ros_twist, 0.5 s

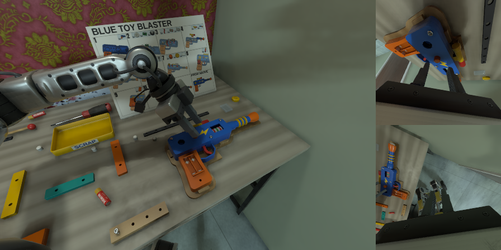R 322 -269 287, 0 0 -100, -26 -97 0, 15. L 417 59 78, 1 -57 -82, 100 2 0, 43. Base. Head 12 45. Camera 119 17 383, 69 15 -71, 21 -98 0

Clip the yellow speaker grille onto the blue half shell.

right_twist: {linear: {x: 0.000, y: 0.000, z: 0.000}, angular: {x: 0.00, y: 0.00, z: 0.00}}
right_gripper: {position: 0.015}
left_twist: {linear: {x: 0.137, y: -0.064, z: 0.019}, angular: {x: 0.00, y: -0.01, z: 0.63}}
left_gripper: {position: 0.043}
cmd_vel: {linear: {x: 0.000, y: 0.000}, angular: {z: 0.000}}
head: {pan: 0.00, tilt: 0.00}
